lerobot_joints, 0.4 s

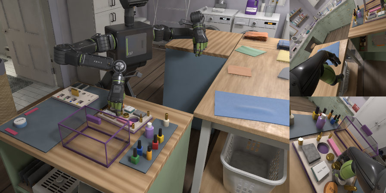R joints 105 65 -112 117 55 -83 98, 472 -347 35, 0 0 -100, 75 -67 0, 13, tips 15 28 124, 15 66 125, 6 45 62, -10 43 56, -22 42 51. L joints 77 68 -41 125 88 -90 29, 400 249 204, 1 0 -100, -91 42 -1, 32, tips 15 -23 124, 24 -70 125, 7 -70 125, -10 -41 66, -21 -39 60. Torso joints 354. Base. Camera 1352 -825 698, -70 50 -50, 58 82 1
{"right_j1.pos": 104.6, "right_j2.pos": 65.4, "right_j3.pos": -111.7, "right_j4.pos": 117.5, "right_j5.pos": 54.5, "right_j6.pos": -83.4, "right_j7.pos": 98.2, "right_grip.pos": 13, "right_thumb_x.pos": 15.2, "right_thumb_y.pos": 27.7, "right_thumb_z.pos": 124.3, "right_index_x.pos": 14.9, "right_index_y.pos": 66.4, "right_index_z.pos": 124.9, "right_middle_x.pos": 6.5, "right_middle_y.pos": 44.8, "right_middle_z.pos": 62.3, "right_ring_x.pos": -10.4, "right_ring_y.pos": 43.2, "right_ring_z.pos": 55.6, "right_little_x.pos": -22.0, "right_little_y.pos": 42.1, "right_little_z.pos": 50.7, "left_j1.pos": 77.0, "left_j2.pos": 68.2, "left_j3.pos": -41.3, "left_j4.pos": 124.7, "left_j5.pos": 88.1, "left_j6.pos": -90.3, "left_j7.pos": 28.8, "left_grip.pos": 33, "left_thumb_x.pos": 15.3, "left_thumb_y.pos": -23.3, "left_thumb_z.pos": 123.9, "left_index_x.pos": 24.1, "left_index_y.pos": -70.4, "left_index_z.pos": 125.2, "left_middle_x.pos": 6.6, "left_middle_y.pos": -70.4, "left_middle_z.pos": 125.2, "left_ring_x.pos": -10.4, "left_ring_y.pos": -40.6, "left_ring_z.pos": 66.3, "left_little_x.pos": -21.5, "left_little_y.pos": -38.7, "left_little_z.pos": 60.0, "t1.pos": 353.7, "forward.pos": 0.0, "left.pos": 0.0, "turn_left.pos": 0.0}

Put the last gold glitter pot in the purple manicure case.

{"right_j1.pos": 104.6, "right_j2.pos": 65.4, "right_j3.pos": -111.7, "right_j4.pos": 117.5, "right_j5.pos": 54.5, "right_j6.pos": -83.4, "right_j7.pos": 98.2, "right_grip.pos": 17, "right_thumb_x.pos": 15.0, "right_thumb_y.pos": 24.4, "right_thumb_z.pos": 124.3, "right_index_x.pos": 14.6, "right_index_y.pos": 69.8, "right_index_z.pos": 125.1, "right_middle_x.pos": 6.5, "right_middle_y.pos": 44.8, "right_middle_z.pos": 62.2, "right_ring_x.pos": -10.2, "right_ring_y.pos": 42.7, "right_ring_z.pos": 55.8, "right_little_x.pos": -21.6, "right_little_y.pos": 42.1, "right_little_z.pos": 50.7, "left_j1.pos": 77.0, "left_j2.pos": 68.2, "left_j3.pos": -41.3, "left_j4.pos": 124.7, "left_j5.pos": 88.1, "left_j6.pos": -90.3, "left_j7.pos": 28.8, "left_grip.pos": 34, "left_thumb_x.pos": 15.4, "left_thumb_y.pos": -23.2, "left_thumb_z.pos": 123.8, "left_index_x.pos": 24.0, "left_index_y.pos": -69.8, "left_index_z.pos": 125.1, "left_middle_x.pos": 6.5, "left_middle_y.pos": -69.6, "left_middle_z.pos": 125.2, "left_ring_x.pos": -10.4, "left_ring_y.pos": -40.7, "left_ring_z.pos": 65.9, "left_little_x.pos": -21.3, "left_little_y.pos": -38.7, "left_little_z.pos": 60.0, "t1.pos": 353.7, "forward.pos": 0.0, "left.pos": 0.0, "turn_left.pos": 0.0}
